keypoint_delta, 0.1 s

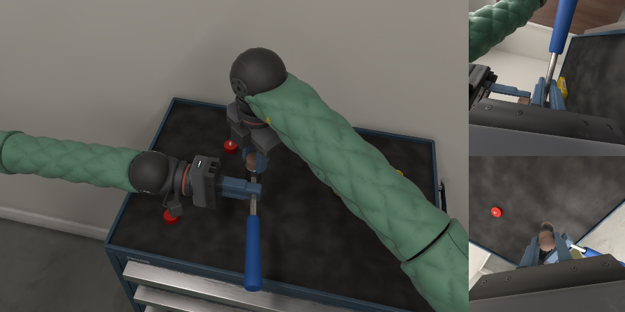R 39 652 527, 1 100 1, 62 0 -78, 30. L 39 690 480, 98 0 -22, 0 100 0, 10. Camera 817, 0 77 64, 100 0 0

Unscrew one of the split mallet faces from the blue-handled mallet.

R500500500498500492502500507 L500500500500489500500509501
